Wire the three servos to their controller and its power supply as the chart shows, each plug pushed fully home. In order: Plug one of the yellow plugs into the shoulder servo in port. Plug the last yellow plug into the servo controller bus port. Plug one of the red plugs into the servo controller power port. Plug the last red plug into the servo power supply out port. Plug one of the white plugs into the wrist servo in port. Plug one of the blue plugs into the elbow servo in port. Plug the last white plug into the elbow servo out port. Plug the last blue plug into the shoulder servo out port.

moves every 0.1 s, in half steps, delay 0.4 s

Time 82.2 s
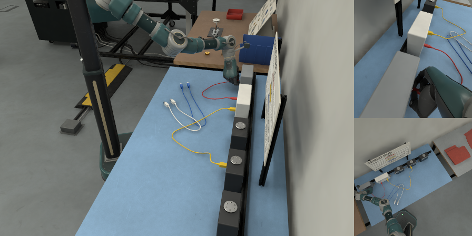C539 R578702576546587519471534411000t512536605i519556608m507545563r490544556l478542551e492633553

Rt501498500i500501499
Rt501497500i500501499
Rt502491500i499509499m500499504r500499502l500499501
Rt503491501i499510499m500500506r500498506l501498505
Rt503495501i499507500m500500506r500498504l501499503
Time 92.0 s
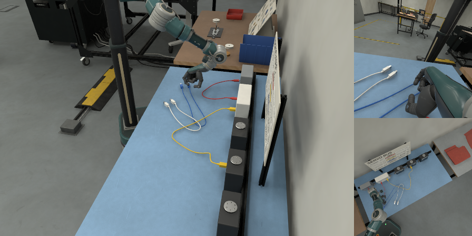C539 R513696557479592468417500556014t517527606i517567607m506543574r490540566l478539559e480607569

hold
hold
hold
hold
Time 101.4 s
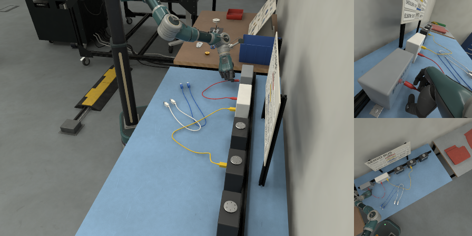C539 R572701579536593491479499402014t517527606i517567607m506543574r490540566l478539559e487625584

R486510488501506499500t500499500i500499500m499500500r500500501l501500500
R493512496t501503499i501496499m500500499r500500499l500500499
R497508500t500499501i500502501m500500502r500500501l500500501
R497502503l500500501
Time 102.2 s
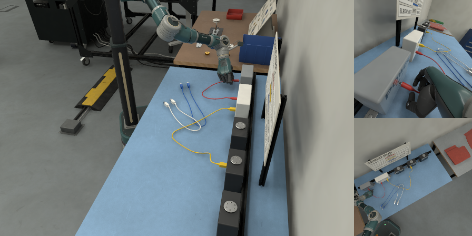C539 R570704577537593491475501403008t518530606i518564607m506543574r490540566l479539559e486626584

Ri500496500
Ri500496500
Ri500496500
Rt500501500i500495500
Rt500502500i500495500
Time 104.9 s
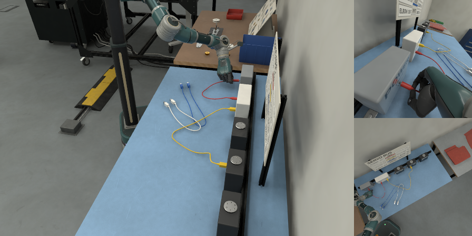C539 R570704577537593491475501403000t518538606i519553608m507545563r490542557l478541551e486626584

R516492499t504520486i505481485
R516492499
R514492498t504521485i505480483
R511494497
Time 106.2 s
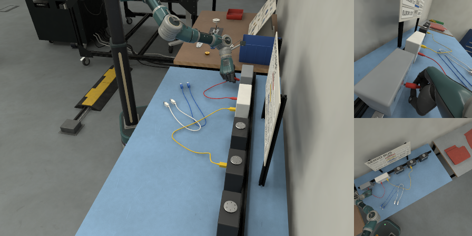C539 R573703577537592491474500403000t517542606i519550608m506545561r490543556l478542551e488627586

R504512499t502508496
R504506502t502507496i502492494
Ri502492495
R504498502
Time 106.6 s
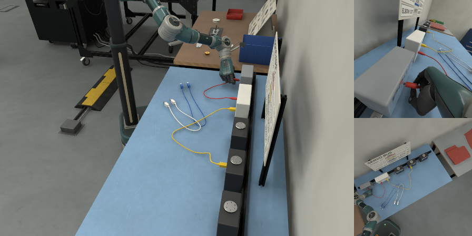C539 R573706576537592491474501403000t517542606i519550608m506545561r490543556l478542551e488628586

Rt502507497
Ri502493495
hold
Rt502506497
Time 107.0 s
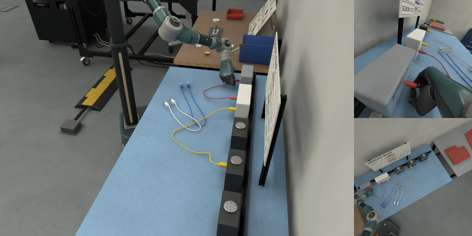C539 R573707576537592491475501403000t517541606i519550608m506545562r490543556l478542551e488629587

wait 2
R501498501t501505498i501494496m500500501r500500501
R500498500t501498500i500503498m500498503r500499503l500500502
Rt500489499i498515500m500497507r500498508l501497505
Rt500484500i498520500m500499508r500499505l500499506
R500496497t500485501m500500507r500499503l500499503
Rt500490502i499508500m500501506r500500502l500500502
Rt500495501m500501505l500500502
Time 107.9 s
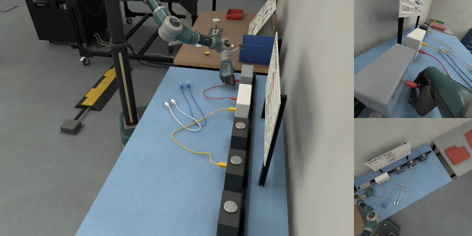C539 R573707576537592491475501403000t517540605i519553607m506544563r490542558l478541552e488629587

Rt500498500m500501506r500500502
R499494499499500499500m500501506r500500502
R496488501497500497500m500501506l501500501
R489482503493502496500r500500502
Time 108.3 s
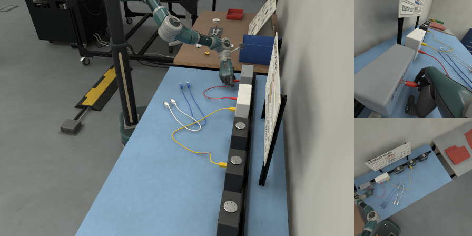C539 R572707576537593491475501403019t517523607i517571608m506543571r490541563l478540557e488628587

R484476504490504493500
R484474507490502490500m499500499l500499501
R481474507492502491500m500500497
R484480507493502493500m500499498
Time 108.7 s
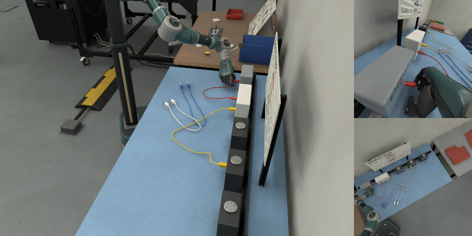C539 R572705576538592489474500403021t517522606i517571608m506544578r490541565l478540559e487628586

R490486504494502494500m500500498
R494494503m500499498
Rm500500498
R497498503
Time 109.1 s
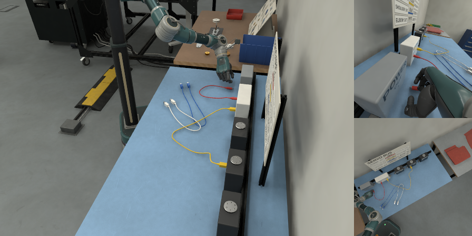C539 R569700577544588482472495404021t517522606i517571608m506544577r490541566l478539560e484627583

hold
hold
hold
hold
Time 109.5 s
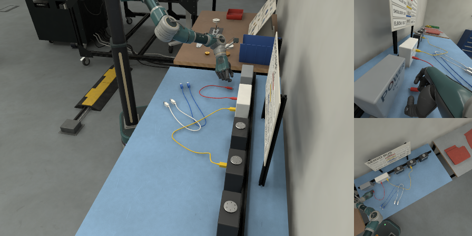C539 R569699577545587481471494404020t517522606i517571608m506544575r490541566l478539560e484627582

hold
R490508487503492503500t500501500i500499500e495486489
R484516474504484507500e486478477
R484518471507478510500t500503499i501497499m500500499r500500498l501500499e482474473
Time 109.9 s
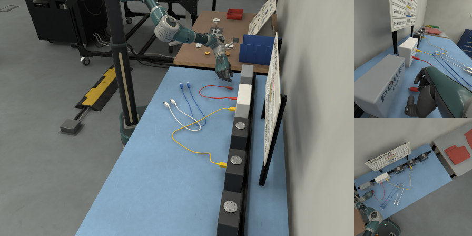C539 R568699577545587481471494404020t517522606i517571608m506544574r490541566l478539560e484627582

R486518480508472512500t500502500i500498500m500499500r500500499l501500500
R490518484508474512500t500501500i500499500m500499500
R492520488508480509500t500502499i500497499m500500499r500500499l500500499
R495524491504488504500t500501500i500499500m500501500r500500501l500501500
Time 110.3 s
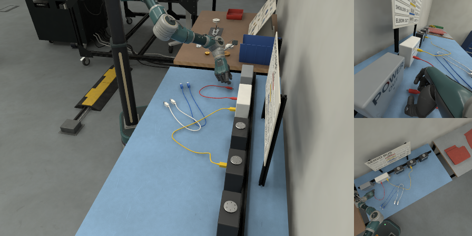C539 R566703573543590488481496402019t517523606i517570608m506544574r490541566l479539560e481623578

R494526494t500501500i500498500r500499500l500500499
R497526500i500500501m500500501r500500501l500500501
R497522500t500501500i500498500
R497512503t501504499i501496498m500500498r500501498l500500499
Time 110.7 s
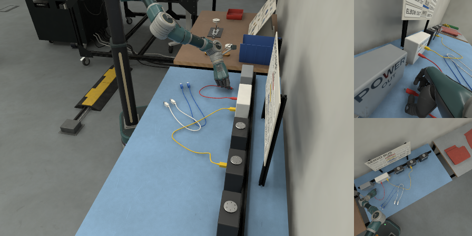C539 R565708570538593499497500400015t517526605i517567607m506543573r490540565l479539559e479620576

Rt500501500i500500501m500500501r499500500l501500500
Rt500500501i500501501m500500501r500500501
R497502500m500500501l500500501
Rt499499502i499502501
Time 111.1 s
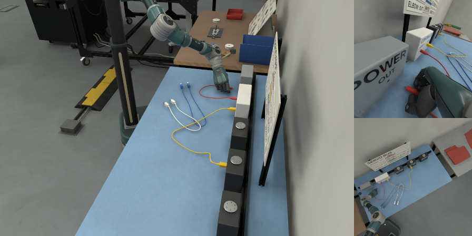C539 R565712570538593499497500400014t517526606i517567607m506543574r490540566l479539560e479623578

Ri499501501
R499502501t499504501i500496501
R498502504t500505500
Ri501495500
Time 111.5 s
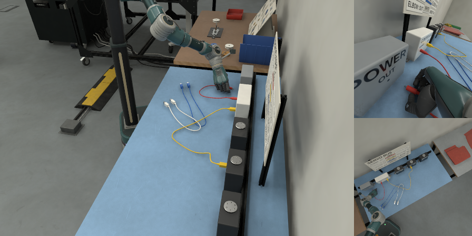C539 R564712570538593499497500400012t518528606i518565607m506543574r490540566l479539560e479623578

Ri501495500
Rt500497500i501495500
Ri500495500
Ri500495500
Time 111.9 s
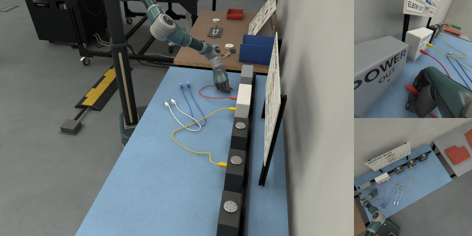C539 R565712570538593499497500400007t518531606i518562608m506543574r490540566l479539560e479623578

Ri500495500
Ri500495500
Rt500503499i501498498r500500499
R498498504t500510496i501493495m500500497r500500497l500500498
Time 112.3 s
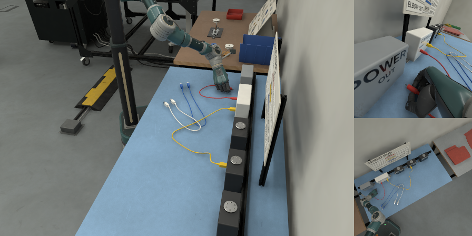C539 R565712570538593499497500400006t518529606i519557608m506544574r490540566l479539560e479623578

R498492504t501516494i503488492l501500497
R497480503t501513495i503489493m500500497r500500497
R496470501t500508496i502491495m500500497r500500497l501501497
R493460501m500500497r500500497
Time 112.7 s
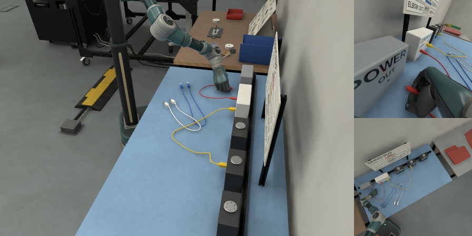C539 R565712570538593499497500400003t518531605i519554607m506544574r490541565l478539559e479623578

R490452501m500500497r500500497l500500498
R487450501m500500497r500500497l500500498
R486454502
R489468503t500507495i500490494m500500497r500501497l500501498
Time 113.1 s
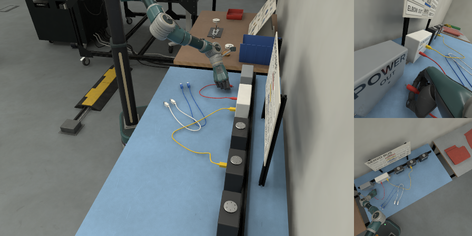C539 R564706571538593499497500400002t519533606i520555607m506545570r490540561l479540555e478620575

R494484503
Rm500500497l500501498
Rm500500497r499501499
hold
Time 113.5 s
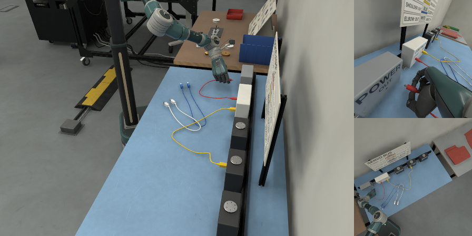C539 R562697570538593499497500400001t518534606i521555608m506545566r490541558l479540553e476613571

Rt500503497i500491495l500501499
R500500503t501501499i500493496r500501499
R505508514490504498500
R512518527479508495500r500501499
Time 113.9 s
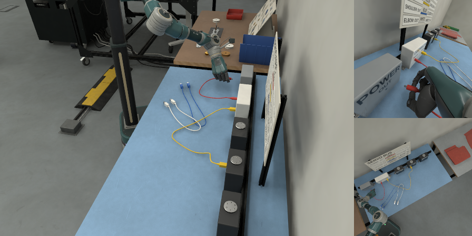C539 R562697571538593499497500400001t518535605i520555608m506545563r490542557l478541551e476613571

R516522534465510492500t500503498i502492495e536564552
R515520530456514489500
R511516523461514491500t500505497i502490494
R505512514470510492500t500506496i501489493
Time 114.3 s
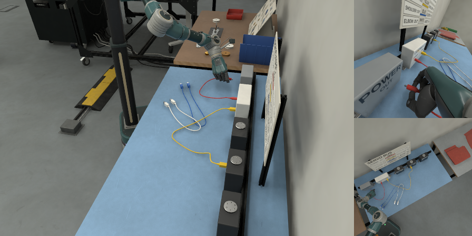C539 R563699573539592491494493400002t519534606i519556608m506545562r490543556l478542551e478619575

R503506506485504495500t500505497
Rt500505498i497490496
Rt501506498i495491496
Rt501508496i497488494
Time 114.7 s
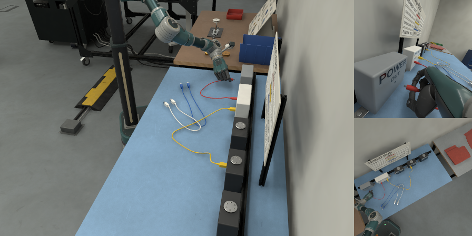C539 R566702576542584466485469406001t518534605i522556608m506545562r490543556l478542551e484629584

Rt501506497i502489494
hold
hold
hold
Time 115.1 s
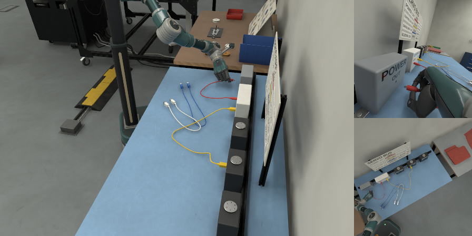C539 R567703577543582462484466407000t517535606i519555609m506545562r490543556l478542551e486631588

Rt501505498i502490495
Rt501504498i502491495
hold
Rt501503498
Ri501492495
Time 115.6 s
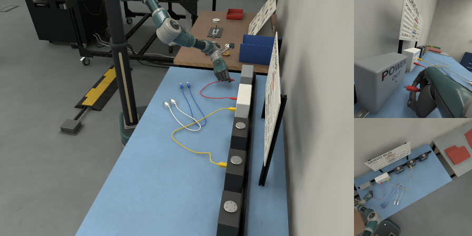C539 R567703577543582462484466407000t517535605i518555609m506545562r490543556l478542551e486631588

hold
Rt501503499
hold
R499498501499502499500i501492496m500500501
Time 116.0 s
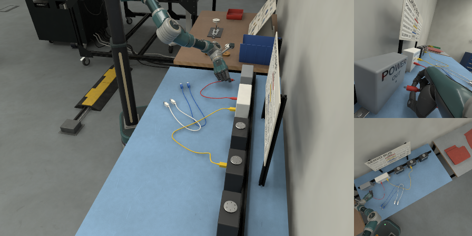C539 R567703577543582462484466407001t517535606i519555610m506545562r490543556l478542551e486631588

R503498500
R506498500499504496500r500500501l500500501
R507496499499506493500
R506498500497508491500
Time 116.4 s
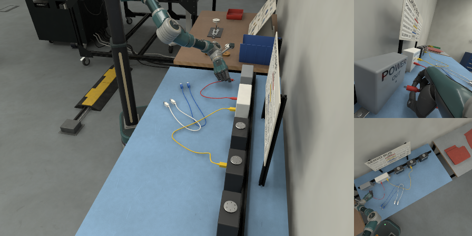C539 R567703577543582462484466407001t517534606i519555609m506545562r490543556l478542551e486632588

R506498500496510490500
R506498500497510489500
R506498500496508490500
R506498500497508491500
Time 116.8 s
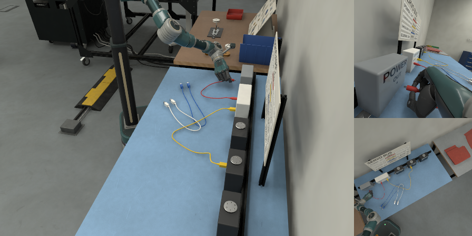C539 R569703576545580460479465408001t517534606i518555610m506545563r490543556l478542551e487633590

R508498500
R510498499500502497500
R504498499
hold
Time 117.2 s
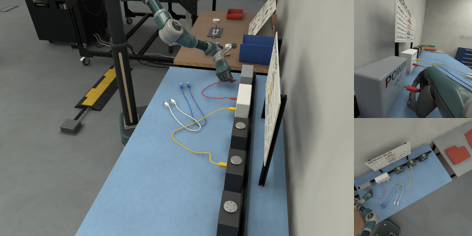C539 R570703576547576455471465411001t517534606i518555610m506545563r490543557l478542551e489635594

hold
hold
R497500503500498503500
R498500504501494504500
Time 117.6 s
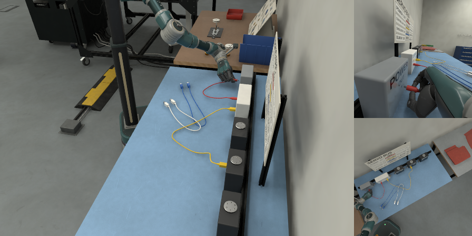C539 R572703575548575454468466411001t517534606i518555610m506545563r490543557l478542551e490636595

R499498501501492504500
R497496500500494503500
R499496499
R503496500
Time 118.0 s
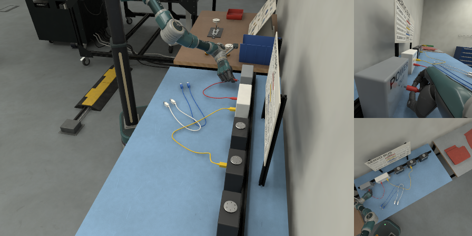C539 R572703575547575455470465411001t517534606i518555610m506545563r490543557l478542551e490635595

R506496500500500500500
R506498500
R507498499
R510498499t500503498l501499500
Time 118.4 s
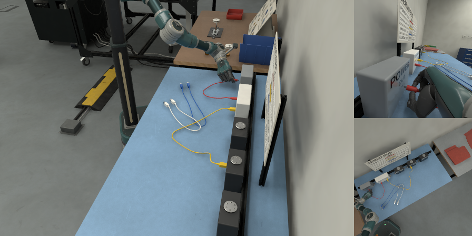C539 R573703575548576457474465410001t517534606i518555610m506545563r490543557l478542551e489635593

hold
R504496502t501504497i502491495
Rt501505497
Rt501506497i502490494r500500499
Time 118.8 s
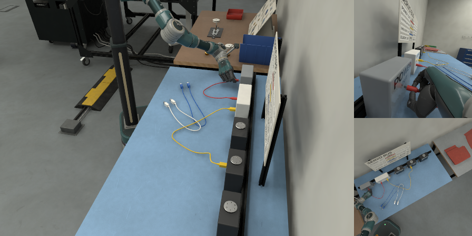C539 R574703575547577456474465410001t517534606i518555610m506545563r490543557l478542551e490635595

Rt501508496i502487492
R506498503t503515492i504481487m500500501r500500501
R508498503t504520488i505477482r500500501
R513496505m501500500r500501500
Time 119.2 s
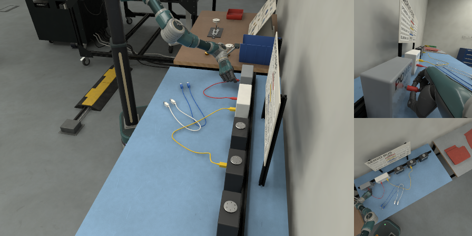C539 R575702574547577456474465410001t516535605i519555610m506545563r490543557l478541551e491635595

R514494503t504520488i505477482l500501500
R517494503
R520494503m499500500r500500499
R523494503
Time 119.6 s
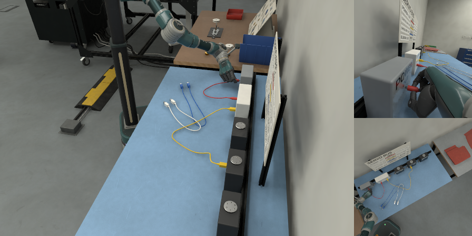C539 R575703574547577456473465410000t515536605i519555609m507545563r490543557l478541551e491635595

R523492503
hold
hold
R518490505
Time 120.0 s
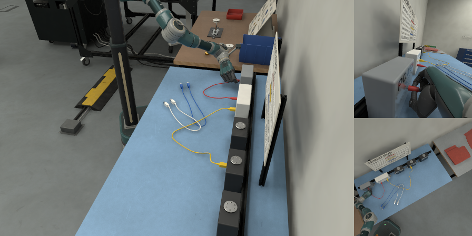C539 R576703574547577456473465410000t513537604i519555609m506546563r490543556l478542551e492635597

hold
hold
R515492505
R510494504
R506496503
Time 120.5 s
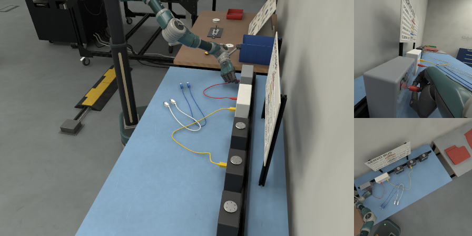C539 R577703573547577456473465410000t513537604i519554609m506546562r490543556l478542551e492635597

R503496503
R503496503
hold
hold
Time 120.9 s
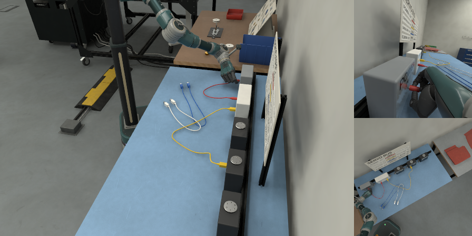C539 R576704573547577456474465410000t513537604i519554609m506546562r490543556l478542551e492636597

R506492506503500500500t505514492i504483487m500499501
R507490507506500500500t502505498i501493497m500500501
R507490507507500499500t500499500i500500501e504486493
R506490506510500499500t500499500i500501500
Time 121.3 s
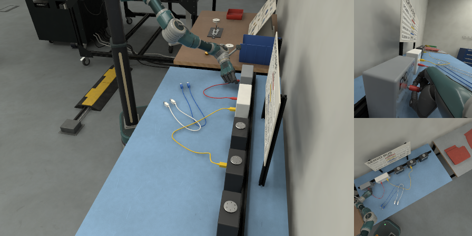C539 R576704573547577456474465410000t513537604i519553609m506546561r490543556l478542551e492636597

R506490503513500499500t500498500i500501499
R503488503513500499500t500497500i500501498
R499486501514500500500t501494501i500505497m500500502r500499502l500499501
R491484503517502500500t502487501i499512496m500497505r500498503l500498503
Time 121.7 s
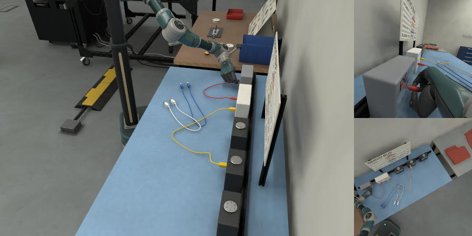C539 R577703574547579459473469409000t513536605i518555611m506546562r490543556l478542551e492634596

R476486506517502500500t504486502i499513496m500497509r500497505l501498505
R462486509518502502500t503494500i499507499m500498508r500499506l501499503
R460486510520502500500t502501500i500501501m500500506r500499504
R470488509517500500500t501505500r500500504l500500502
